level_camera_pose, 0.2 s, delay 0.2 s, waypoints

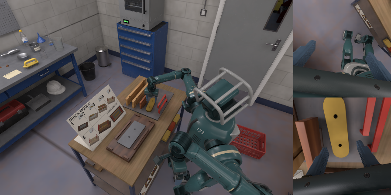R 42 1034 1041, 1 100 -1, 97 -1 -24, 61. L 119 732 319, 0 100 0, -11 0 99, 110. Base. Camera 1135, 0 69 72, 100 0 0
R510759510501600499597499476061 L530683330500600500489500599110 B500500500

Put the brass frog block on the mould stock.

R510762516500600500594500467061 B501500500
